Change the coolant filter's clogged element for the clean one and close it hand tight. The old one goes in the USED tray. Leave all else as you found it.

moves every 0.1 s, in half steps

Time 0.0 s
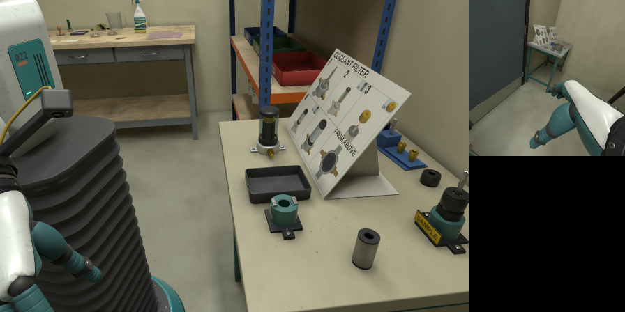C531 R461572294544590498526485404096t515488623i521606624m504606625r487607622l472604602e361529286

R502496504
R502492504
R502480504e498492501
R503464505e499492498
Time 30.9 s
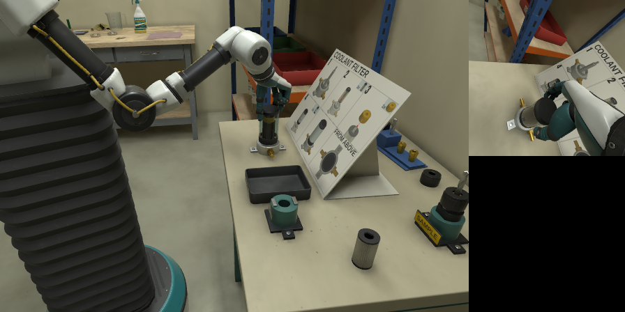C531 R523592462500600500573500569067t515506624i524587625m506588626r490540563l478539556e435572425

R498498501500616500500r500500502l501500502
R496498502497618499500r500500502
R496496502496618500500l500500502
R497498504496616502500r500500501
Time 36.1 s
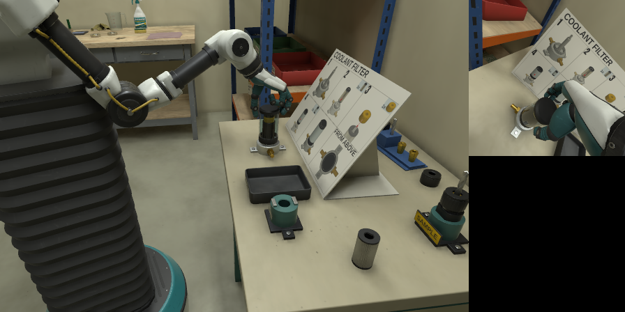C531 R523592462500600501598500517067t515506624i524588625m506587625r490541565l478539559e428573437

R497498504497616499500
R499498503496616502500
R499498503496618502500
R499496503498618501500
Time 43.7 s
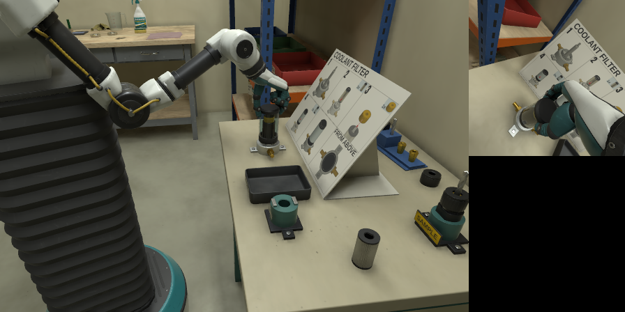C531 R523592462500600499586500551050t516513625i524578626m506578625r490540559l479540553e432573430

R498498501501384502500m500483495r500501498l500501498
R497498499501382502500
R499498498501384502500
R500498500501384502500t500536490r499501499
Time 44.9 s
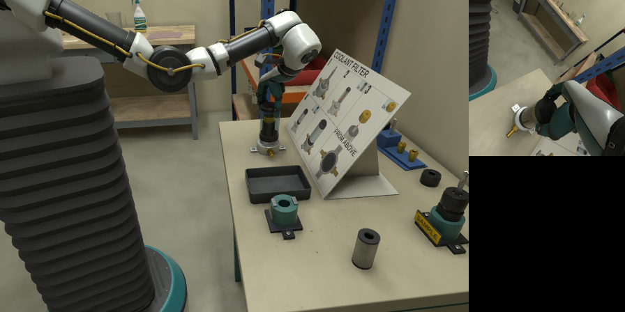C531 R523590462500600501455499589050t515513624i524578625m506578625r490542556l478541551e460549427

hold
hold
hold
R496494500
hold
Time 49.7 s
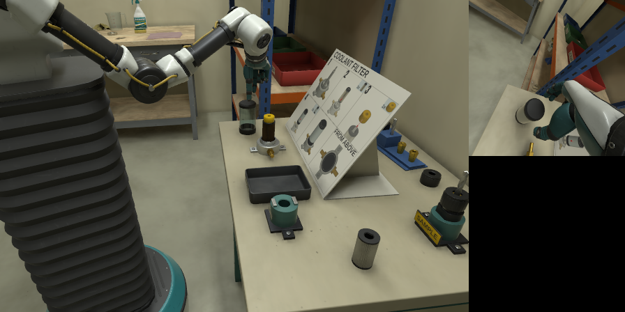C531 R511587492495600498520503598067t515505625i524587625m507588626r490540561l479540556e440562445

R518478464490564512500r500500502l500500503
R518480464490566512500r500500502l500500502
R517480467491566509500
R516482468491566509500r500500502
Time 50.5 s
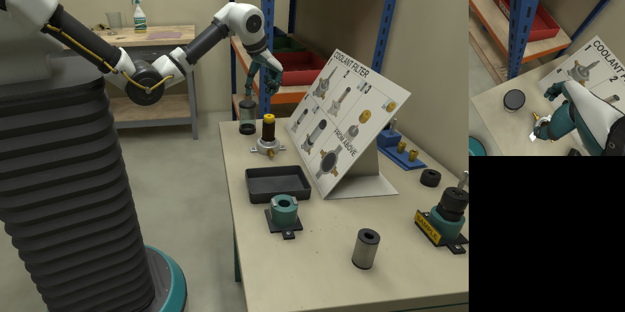C531 R517582478480598500587518546067t515506625i524588625m507588626r490540566l479539559e438563446

R507490472493566503500
R507490472492566502500
R506494475494566501500
R505494478493566499500
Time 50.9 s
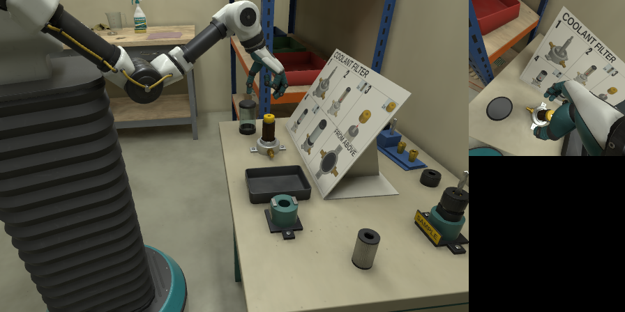C531 R519581473479598505598520503067t515506625i524588625m507588626r490540566l479539559e436563448

R503496479492566497500
R503498479491566495500
R503502479491566495500
R503504479490566494500
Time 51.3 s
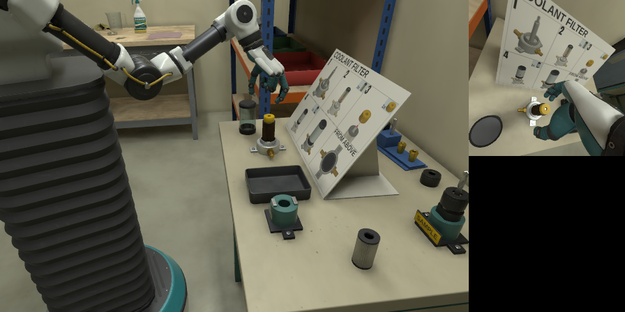C531 R520582469485599508590517459067t515506625i524588625m507588626r490540566l479539559e435561451

R504506480490566494500
R503510483489566492500
R502512486489564492500
R502514486489564492500
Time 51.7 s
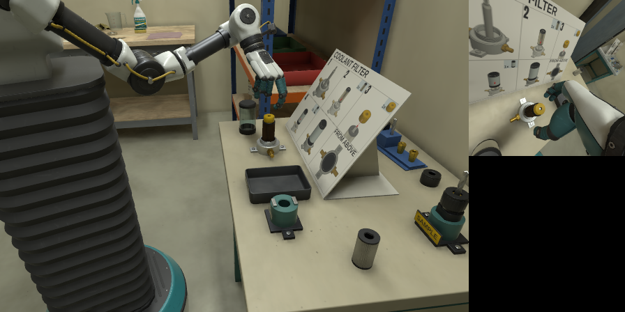C531 R522584465493600506564509424067t515506625i524588625m507588626r490540566l479539559e437559454

R502514486489564492500
R502520486490566494500
R501526488492566493500
R500534491493566495500
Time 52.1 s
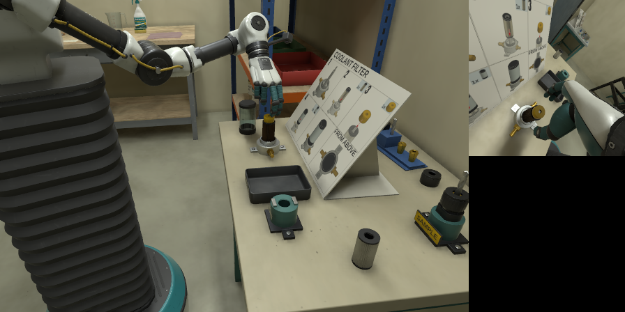C531 R523589463499600501526501403067t515506625i524588625m507588626r490540566l479539559e442553455

R498538496496556497500
R497534499497544499500
R497520499500526500500
hold
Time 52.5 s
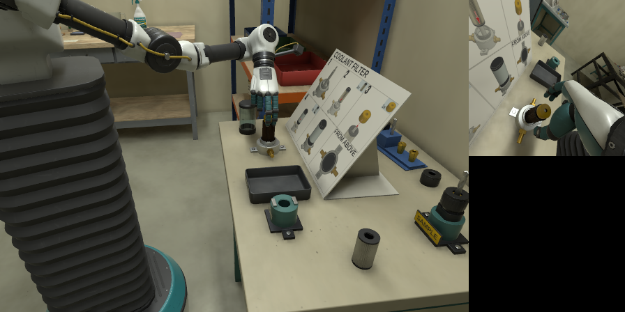C531 R523595462500600500500500400067t515506625i524588625m507588626r490540566l479539559e449545456

hold
hold
hold
R496498502
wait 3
Rt500505500i499494500m500494500
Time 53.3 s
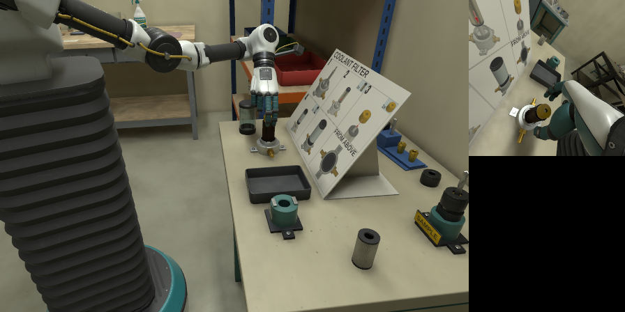C531 R523596462500600500500500400067t515506625i524588625m507588626r490540566l479539559e449545456

Rt500511500i499488500m500488500
Rt500511500i500488500m500488500
Rt500510500i500488500m500487500
Rt500510500i500488500m500487500
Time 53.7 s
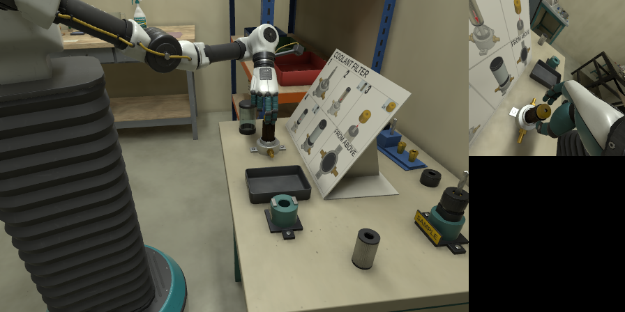C531 R523596462500600500500500400041t515518625i524574626m507574626r490540566l479539559e449545456

Rt500510500i500488500m500487500
Rt500511500i500494500m500494500
R496496502t500502499i500497499m500497498
Rt501519494i498491497m499490495r500500498l500500498
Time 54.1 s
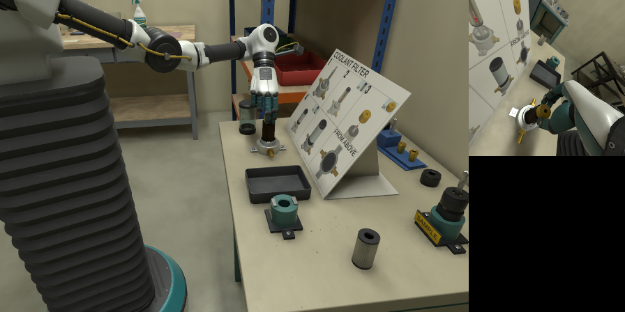C531 R523595462500600500500500400027t515525625i524566626m507567626r490540566l479539559e449545456

R496496502500492500500t503534486i497482493m499482491r500500497
R496496502499480498500t505541480i497478491m499478489r500500497l500500497
R496494502499460498500t504539481r500500497
R496494502502440499500t504541480i497477491m498476489r500500497l501501498
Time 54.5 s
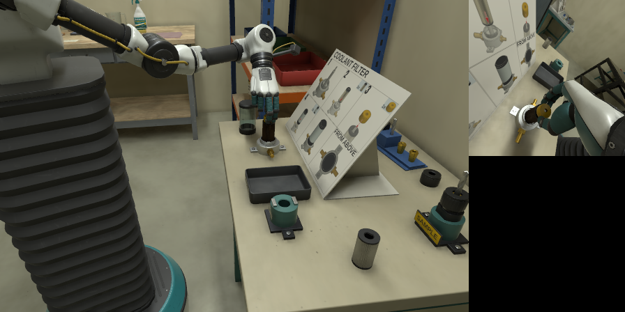C531 R523596462500600500512500401023t516527624i525565625m508566625r490540562l479540557e445550455

R498494501502420499500t504540481r500500497l501501498
R498494501500402500500r500500497l500501498
R496494502499392498500
R496494502499386498500m503480491r500501497l500500498
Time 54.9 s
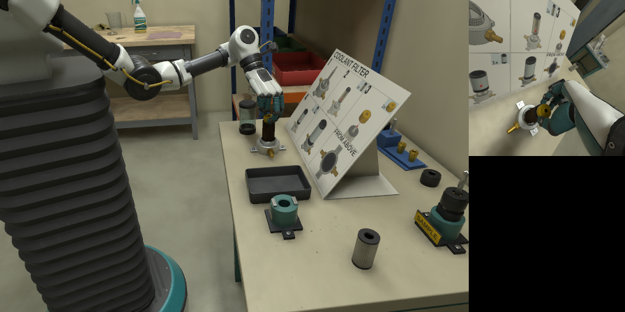C531 R523596462499600500567501425021t516527624i526564625m502563625r490540559l479541554e433563451

R496494500499386498500
R498496501500386500500t503538482l500501498
R498496501502386499500t503537483i494479492m499479490r500501499
R497496504502386499500t503536485i494480493m499480491l500501499
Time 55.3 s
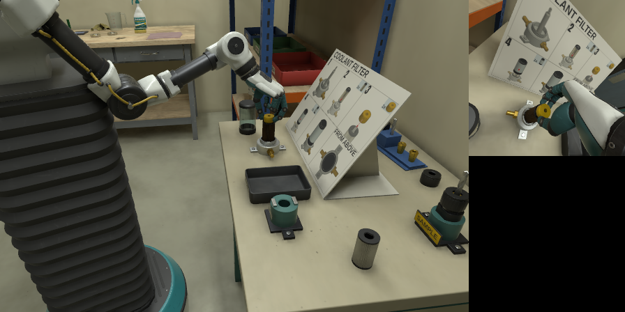C531 R523595462500600500600500492022t516527624i526564625m506564626r490541557l478542552e426572441

R496496502502386499500t503535485i495481493m500481491r499502499
R498496501500386500500t502534486l500500499
R496496502500386500500t502534486i495482493m500482491
R496496502500384500500t502533487m499482492
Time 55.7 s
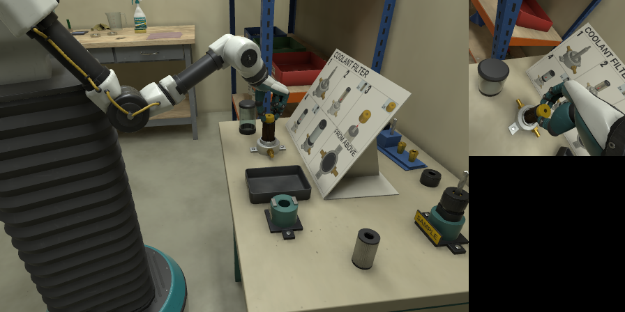C531 R523595462501600499578500563023t516526624i525564625m507565626r490543556l478542551e433573426

R496496502501386502500m499483492
R497496499501386502500t503533487
R497496499501386502500
R497496499501386502500t503535485i497481493m500482491
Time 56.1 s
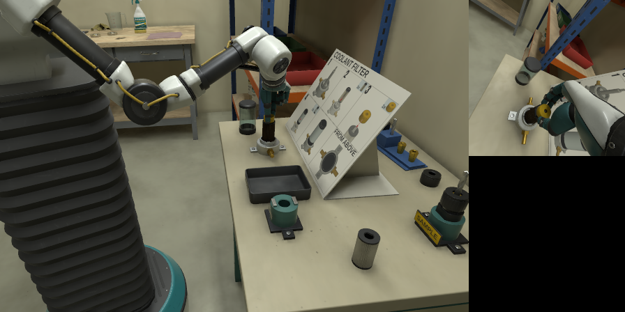C531 R523595462501600500513500599023t516526624i523564625m506564626r490543556l478542551e447564420

R497496499501396502500t503537484i497480492m500481491
R497496499500410500500
R497496499498422501500t503538483i497479492
R497496499498436501500t502538483
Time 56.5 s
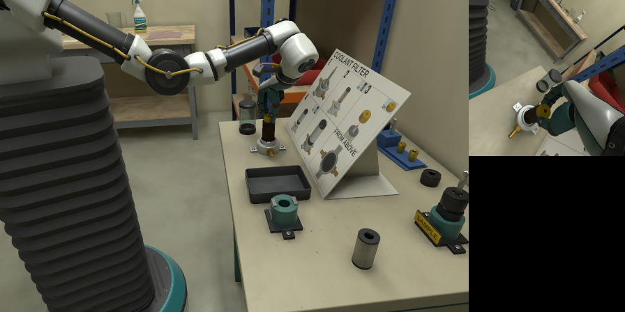C531 R523595462501600501452500588023t517526624i523564625m507564626r490543556l478542551e460548428

R497496499498462501500
hold
hold
hold
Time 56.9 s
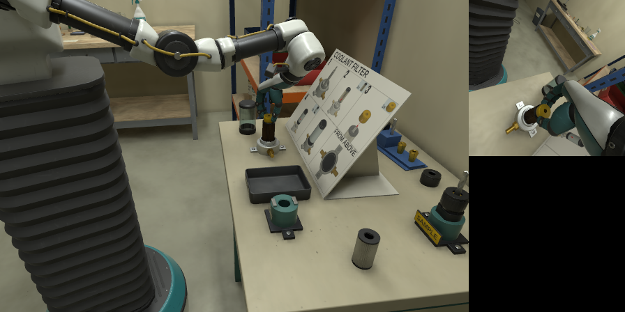C531 R523595462500600501438499578023t517526624i523564625m507564626r490543556l478542551e463542431

R497496499498504501500t500524492i498487496m499488495
R497496499498510501500t500504499i500498499m500498499
R497496499500522500500t500498500i500502500m500502500
R497496499499538498500t500496500i499504500m500503500
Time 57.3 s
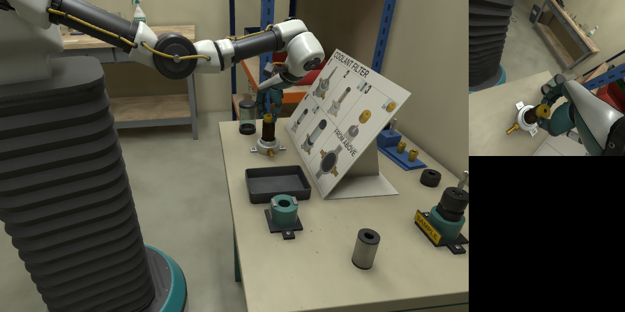C531 R523595462500600500443500582027t516524624i524566625m507566626r490543556l478542551e462544430

R497496499499562498500t500493500i499507500m500508500r500499501l500499501
R496496500500582500500t499491500i499511500m499512499r500499502
R494498501501598502500t499495500i500508500m499508499r500498506l501498505
R496498502500610500500i500503500m499503500r500499504l501499503
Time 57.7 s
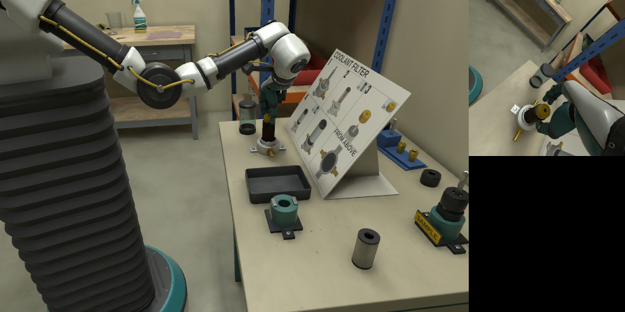C531 R523595462500600500490500599046t516516624i523577626m507577625r490541558l478540553e452559421

R496498502500616500500m500499500l501499506
R495496504500620500500t499501500r501498503
R497496504500620500500r501498503l501500504
R497498504500622500500r500499503
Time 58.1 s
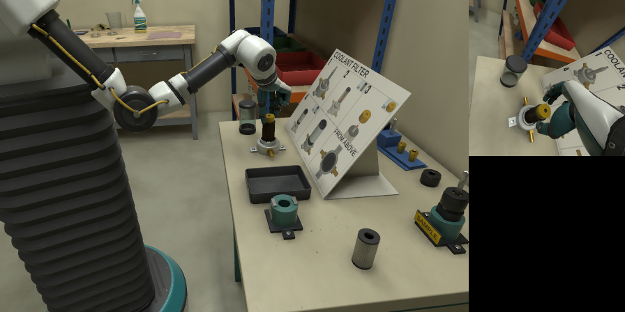C531 R523595462499600500563500578045t515517624i523577626m507577625r491539563l479539559e437571423

R498498501499622498500
R498498501497620499500r500501501
R498498501497620499500r500501501
R497498504498622501500r500501501
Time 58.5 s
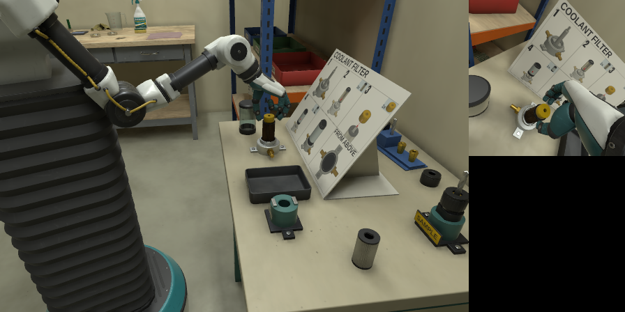C531 R523595462500600501600500507045t515517624i523577626m507577625r490540565l479539560e426573438

R497498504498620501500r500500501
R497496504496620502500
R499496503496622502500
R499496503496624502500
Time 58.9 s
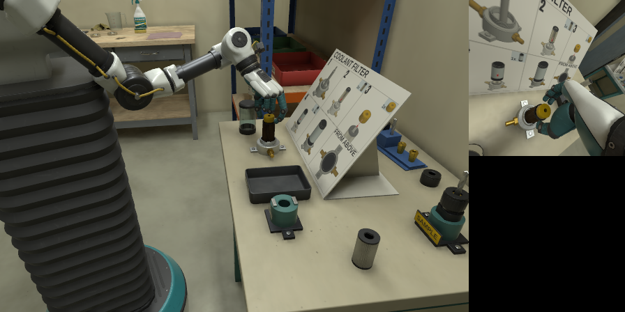C531 R523595462500600501575501434045t515517624i523577626m507577625r490540566l479539560e431565450

R499496503498618501500
R496494502498608501500
R496494500498596501500
R496492500498562501500
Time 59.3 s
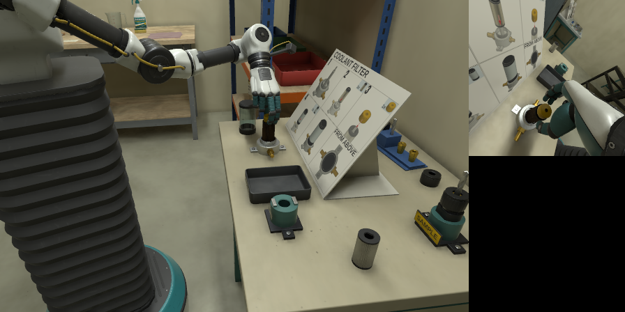C531 R523596462500600501512501401045t515517624i523577626m507577625r490540566l479539560e446550455

R496494500
hold
R496496500500500500500
hold
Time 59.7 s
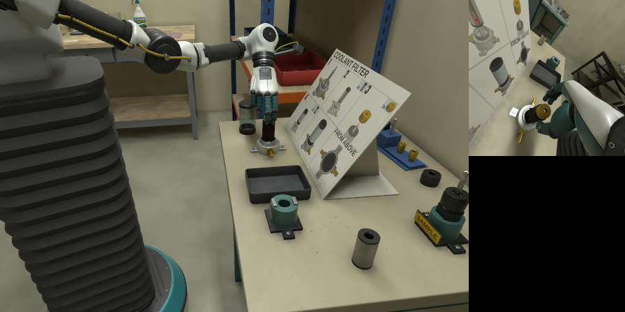C531 R522595462500600500500500400045t515517624i523577626m507577625r490540566l479539560e448546456

R498496501
R498496501500498500500t500512500i500488500m500488500
R498496501500494500500
R498496501500480500500t500511500i500487500m500488500
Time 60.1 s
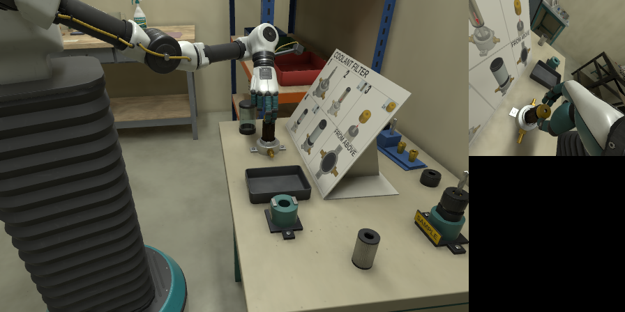C531 R523595462500600500501500400028t515525625i523568626m507568626r490540566l479539560e448546456

R498498501500460500500t500498500i500496500m499500500
R496498502500434500500t501507498i500496498m499497498l500500499
R496498502500408500500t502516495i499494497m500493496r500500497l500500497
R496498502500390500500t502521494i499491497m500491497
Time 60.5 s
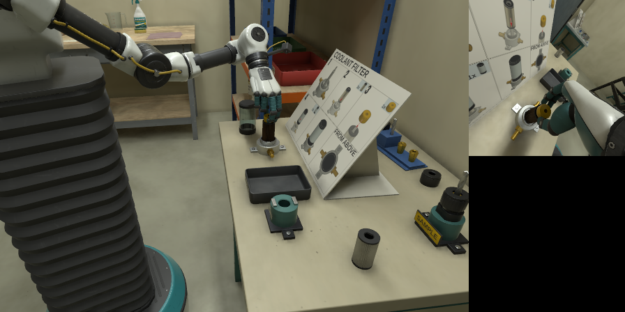C531 R523595462499600500539501408026t516526624i524566625m506567625r490540565l479540558e440557454

R496496502499382498500t501519494i499490497m500491497r500500497l501500497
R497496499501382497500i499489497r500500497l501501498
R497496499501380497500m500490497r500500497l501500498
R497496499499380498500r500500497l500500498
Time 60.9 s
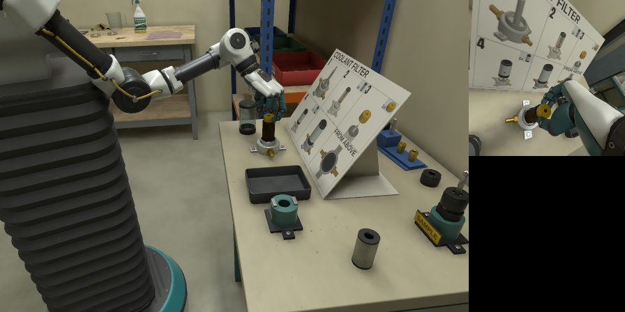C531 R523595462500600501593501462024t516526624i525565625m506566625r491540561l479540555e427569446

R498496501499380498500
R498496501500380500500t500519495r500501497l500500498
R498496501500380500500
R498496501500378500500
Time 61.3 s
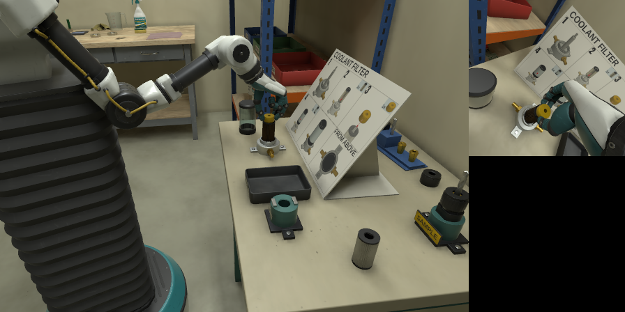C531 R523595462500600500592500540024t516526624i525565625m506566625r491540558l479540553e429574432

R498496501501380502500r499501499l500501499
R498496501501380502500
R497496499501380502500
R497496499501380502500i498491497r500501499l500501499
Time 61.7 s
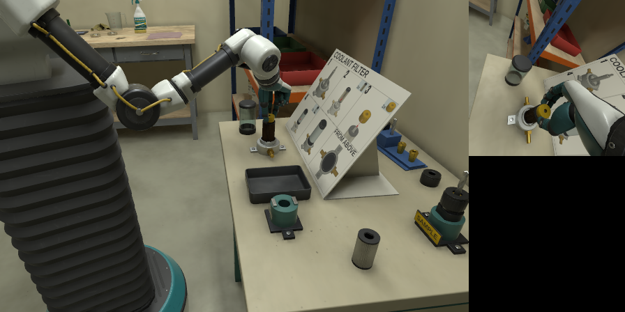C531 R523595462501600499535500594024t516526624i525565625m506565625r490541557l479541552e443568420

R497496499501382502500
R498496501501390502500
R498496501501406502500t499520494r500502499
R498496501499422503500
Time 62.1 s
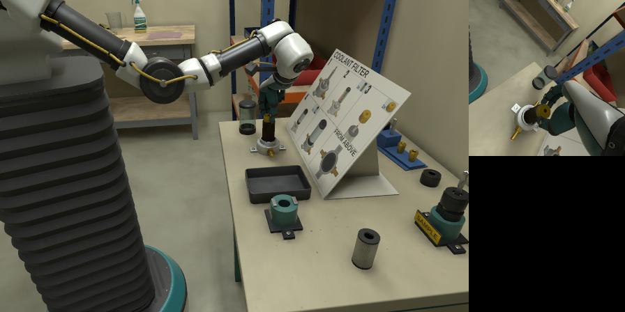C531 R523595462501600500465500594024t516526624i525565625m506565625r490542556l478542551e457553425

R497496499499436503500
R497496499498458501500
hold
R497496499498496501500
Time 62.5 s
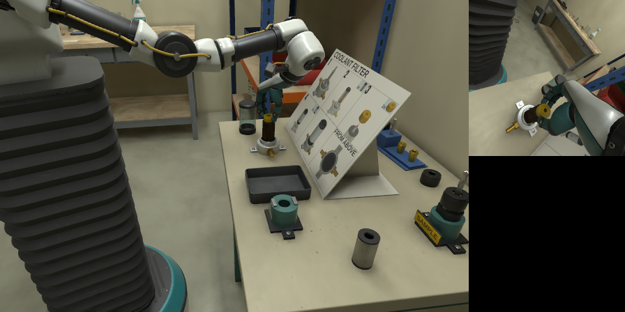C531 R523595462501600501438500579024t516527624i525566625m506566625r490543555l478542551e463542431

hold
hold
Rt498518495m500492497
R496496502498504501500t499509498i499495499m500496498
